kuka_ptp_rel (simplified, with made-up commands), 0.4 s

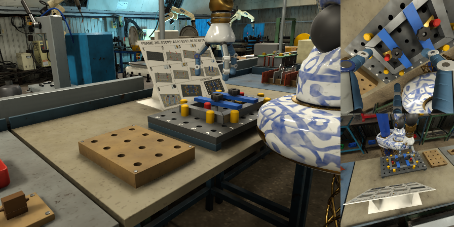R joints -1 6 -45 132 6 44 154, 290 -213 169, 0 -1 -100, -92 38 -1, 118, tips 0 -67 146, 58 33 147, -58 34 147. Torso joints 595. Base. Camera 432 638 298, 2 -96 -29, -100 -1 -2

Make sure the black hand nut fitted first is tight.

PTP_REL {A1 -1.50, A2 -9.51, A3 0.90, A4 -2.92, A5 -8.55, A6 9.76, A7 1.31}
GRIP(118.5)
